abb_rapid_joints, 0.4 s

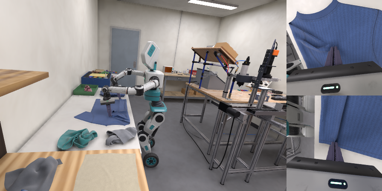R joints 95 10 -111 71 -62 86 -42, 442 -55 848, -34 -3 -94, 93 11 -34, 2. L joints 77 58 -78 66 86 -98 -75, 483 465 848, -17 -2 -98, 98 12 -17, 3. Torso joints 329. Base. Camera 287 1750 1455, -8 -95 -29, -99 5 9
T_ROB_R: MoveAbsJ [95.3,10.4,-111.1,70.6,-62.4,85.8,-42.2], vmax, fine, tool0;
T_ROB_R: g_MoveTo 2.4;
T_ROB_L: MoveAbsJ [76.5,57.7,-77.7,66.4,85.7,-97.6,-75.0], vmax, fine, tool0;
T_ROB_L: g_MoveTo 3.3;
Set_torso [329.4];
Set_base [0.0,0.0,0.0];

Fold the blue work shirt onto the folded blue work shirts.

T_ROB_R: MoveAbsJ [95.2,10.2,-111.0,70.3,-62.3,86.0,-42.4], vmax, fine, tool0;
T_ROB_R: g_MoveTo 30.4;
T_ROB_L: g_MoveTo 30.3;
